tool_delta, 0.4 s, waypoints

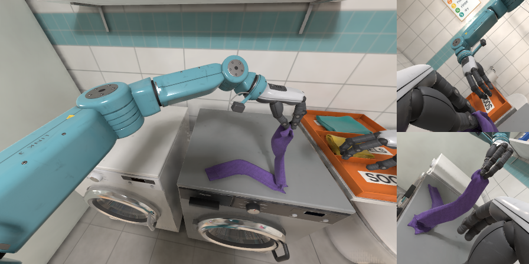R 457 304 234, -23 97 12, -86 -26 43, 52, tips 15 13 124, 21 81 125, 4 81 125. L 261 225 300, 48 87 -10, -86 49 16, 0, tips 16 -40 125, 21 -51 126, 7 -50 125. Base. Head 9 40. Camera 469, 0 65 76, 100 0 0

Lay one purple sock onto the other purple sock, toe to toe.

R500500501500500500499t500500500i500500500m500500500 L499513501500501501501t503463481i497524488m498510494 B500500500 E500500
